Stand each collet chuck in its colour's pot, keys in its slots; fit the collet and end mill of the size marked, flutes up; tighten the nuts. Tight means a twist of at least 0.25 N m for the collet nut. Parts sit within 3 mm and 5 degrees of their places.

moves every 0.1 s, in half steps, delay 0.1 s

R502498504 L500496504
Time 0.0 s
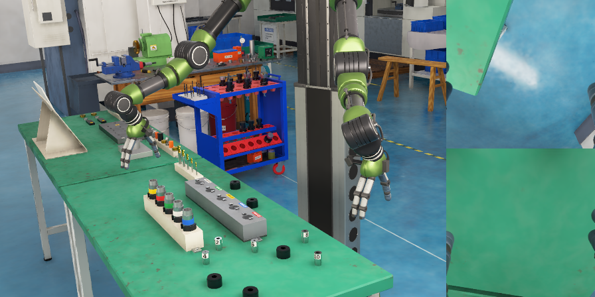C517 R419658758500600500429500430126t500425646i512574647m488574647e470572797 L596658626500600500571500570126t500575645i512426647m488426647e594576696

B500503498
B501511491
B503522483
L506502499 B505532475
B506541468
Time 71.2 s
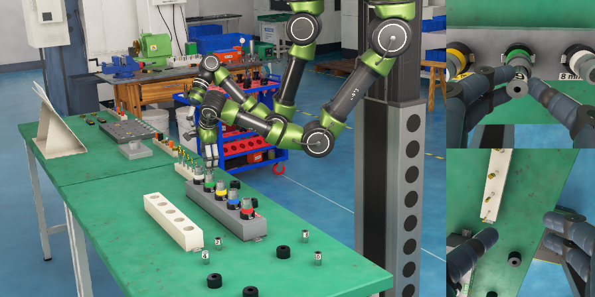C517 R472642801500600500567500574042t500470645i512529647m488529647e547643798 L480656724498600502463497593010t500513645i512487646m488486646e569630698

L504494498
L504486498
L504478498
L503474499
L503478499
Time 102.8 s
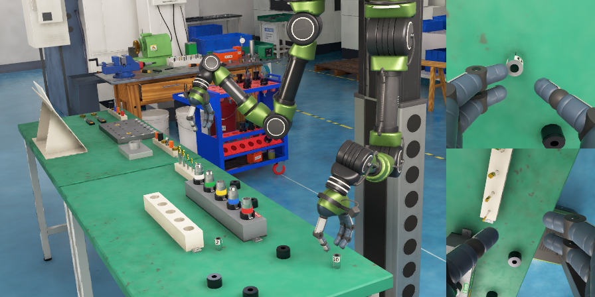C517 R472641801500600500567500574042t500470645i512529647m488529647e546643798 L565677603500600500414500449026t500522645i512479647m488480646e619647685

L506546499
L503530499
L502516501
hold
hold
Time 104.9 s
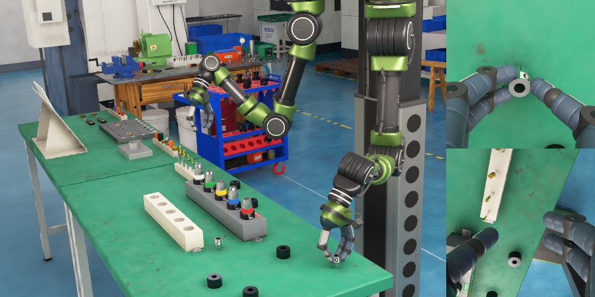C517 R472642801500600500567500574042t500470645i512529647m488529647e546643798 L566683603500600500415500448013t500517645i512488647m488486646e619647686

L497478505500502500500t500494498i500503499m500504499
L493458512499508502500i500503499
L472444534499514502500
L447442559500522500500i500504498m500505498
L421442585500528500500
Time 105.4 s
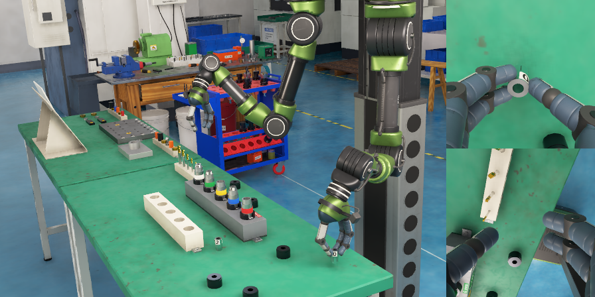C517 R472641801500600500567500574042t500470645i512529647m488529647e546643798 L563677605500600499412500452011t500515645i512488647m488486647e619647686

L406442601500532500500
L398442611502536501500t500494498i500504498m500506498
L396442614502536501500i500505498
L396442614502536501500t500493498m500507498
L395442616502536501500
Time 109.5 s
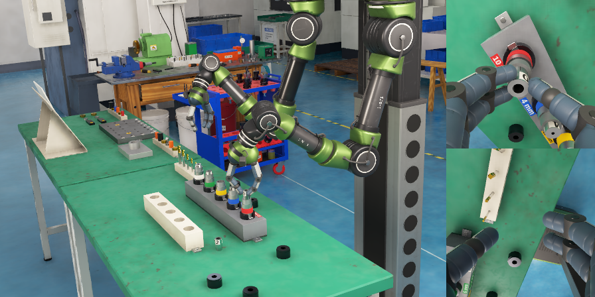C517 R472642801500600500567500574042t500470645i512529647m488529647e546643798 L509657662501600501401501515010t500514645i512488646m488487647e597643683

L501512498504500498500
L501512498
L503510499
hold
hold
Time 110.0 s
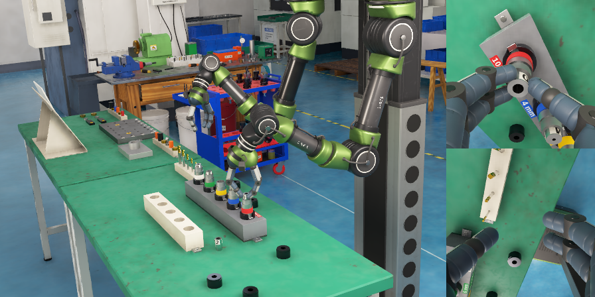C517 R472642801500600500567500574042t500470645i512529647m488529647e546643798 L509659662502600503401502515010t500514645i512488646m488487647e598643683

hold
Li500504499m500508497
hold
hold
hold
Lt500495498i500503499m500506498
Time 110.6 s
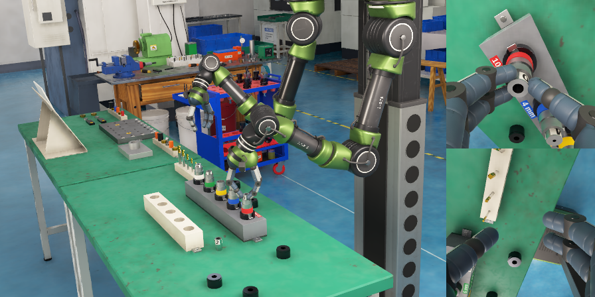C517 R472642801500600500567500574042t500470645i512529647m488529647e546643798 L509659662502600503401502515010t500514645i512488646m488487647e598643683

Lt500498499i500501499m500502499
Lt500501500i500499500m500499500
L501494498t500502500i500498500m500498500
L501474498500506500500t500503500i500497500m500497500
L496456495499512502500t500504500i500496500m500496500
L473470471499528502500t500506500i500493500m500493500
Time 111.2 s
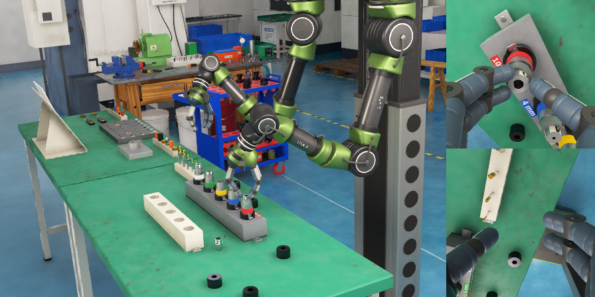C517 R472642801500600500567500574042t500470645i512529647m488529647e546643798 L509656662502600503402502517017t500518645i512485646m488483647e596643683

L445502442499544502500m500495500
L421538415499556502500i500495500
L409562400498564503500
L412574403499562506500
L421574415499558506500
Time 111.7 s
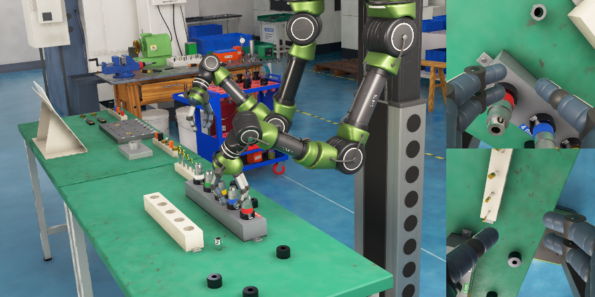C517 R472642801500600500567500574042t500470645i512529647m488529647e546643798 L494663647502600501414501551027t500523645i512478646m488478647e582636673

L447568441499544506500
L469558466500532504500
L490540486
L497522493
hold
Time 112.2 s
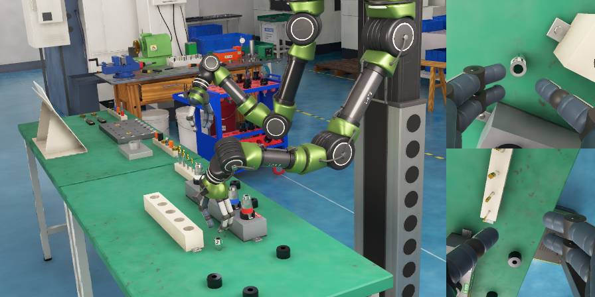C517 R472642801500600500567500574042t500470645i512529647m488529647e547643798 L487674639500600501427500569028t500523645i512478646m488478647e575631667

hold
hold
hold
L503518502m500501500
L503538502t500497499i500502499m500503499
L504550500t500501500i500499500m500501500
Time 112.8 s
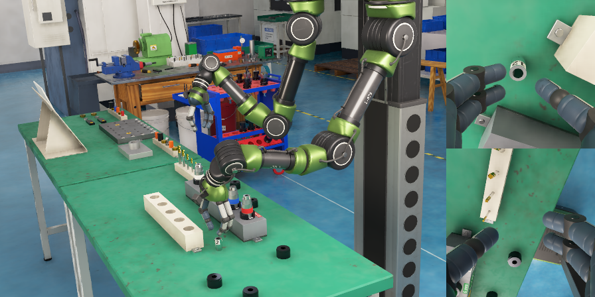C517 R472642801500600500567500574042t500470645i512529647m488529647e547643798 L487677639500600500427500569027t500522645i512478646m488479647e576631667

L503548499t500498500i500502500m500503500
L503532499497502501500t500496499i500504500m500504499
Lt500495499i500504499
L502506501t500501501i500499501m500498500
L503502499500500500500
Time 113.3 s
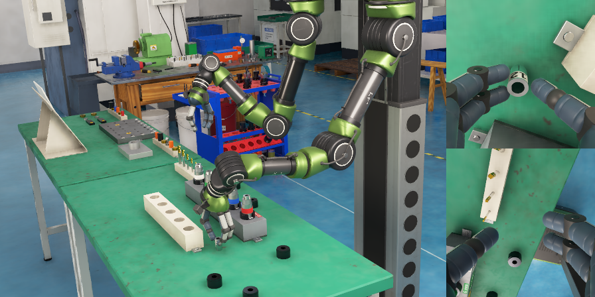C517 R472642801500600500567500574042t500470645i512529647m488529647e547643798 L487683639500600499428500569019t500519644i512482646m488483646e576631668

L503500499
Li500499500
Lt500501500
hold
Lt500495500i500505500m500504500
hold
Lt500495500i500505500m500504500
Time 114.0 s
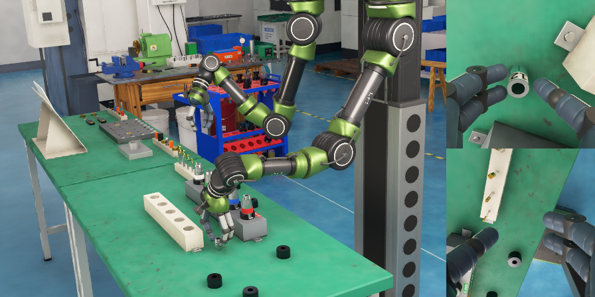C517 R472642801500600500567500574042t500470645i512529647m488529647e547643798 L487683639500600500428500569019t500518646i512482647m488482646e576631667

Lt500495500i500505500m500504500
Lt500495500i500505500m500504500
Lt500495500i500505500m500504500
Lt500498500i500501500m500501500
Lt500495498i500503499m500503499
Lt500492496i500505497m500505498
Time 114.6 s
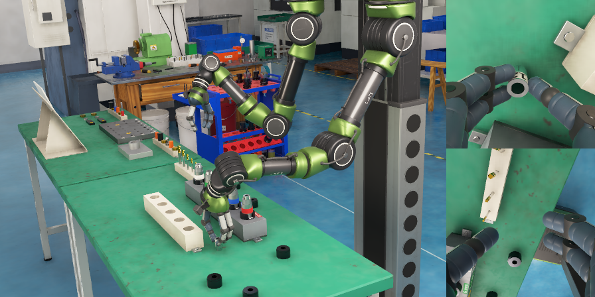C517 R472642801500600500567500574042t500470645i512529647m488529647e547643798 L487683639500600500428500569012t500515646i512486647m488485647e576631667

Lt500491496i500507497m500507498
L502488501m500507497
L501468506500502500500t500492497i500508497m500508497
L503448525500506500500
L504438557500512500500
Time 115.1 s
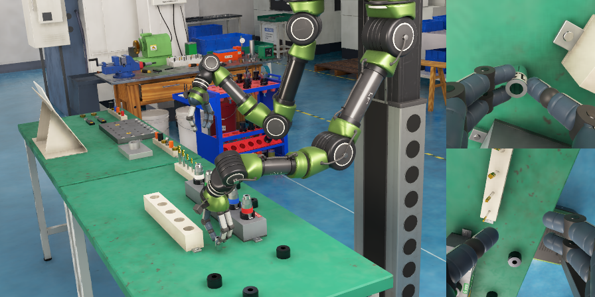C517 R472642801500600500567500574042t500470645i512529647m488529647e547643798 L487681640500600500428500570010t500513645i512487647m488485647e576631668

L506434591500516500500
L507434620500518500500
L509432636500520500500
L510432643500520500500
L510432646500522500500
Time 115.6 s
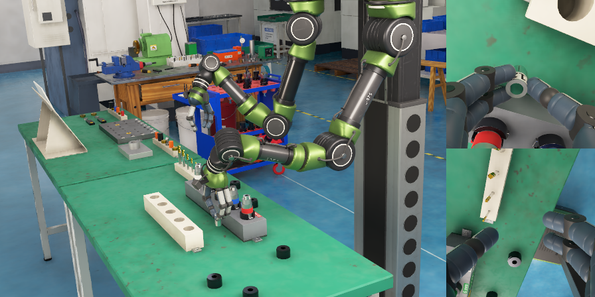C517 R472642801500600500567500574042t500470645i512529647m488529647e547643798 L488668660500600499436500577010t500513645i512487646m488485647e578634676

L510432646503522499500
L510432646503522499500
L511434644503520499500
L510440634500520500500
L510450620500518500500
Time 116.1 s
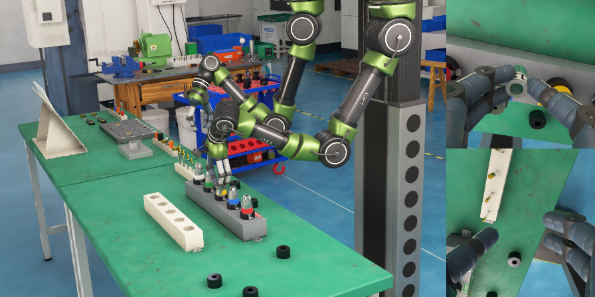C517 R472642801500600500567500574042t500470645i512529647m488529647e546643798 L489655689500600499448500586010t500513645i512487646m488485647e576635686

L508470592500514500500
L506498558
L505512527503506499500
L504514509
hold
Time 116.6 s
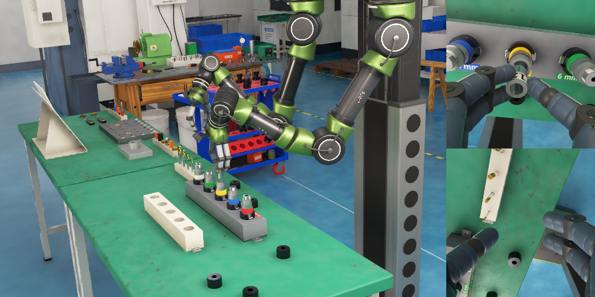C517 R472642801500600500567500574042t500470645i512529647m488529647e546643798 L490652703500600499455501590010t500513645i512487646m488485647e575635690

L503502499
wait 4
L504498498
hold
L504498498
hold
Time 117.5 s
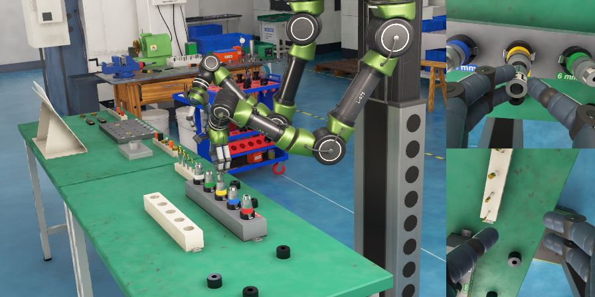C517 R472642801500600500567500574042t500470645i512529647m488529647e547643798 L490652703500600500456500590010t500513645i512487646m488485647e575635690

hold
L504504498501500503500
L504510498502500504500
L505514496504500505500
L505514496504500505500
L504510498504500505500
L502506501
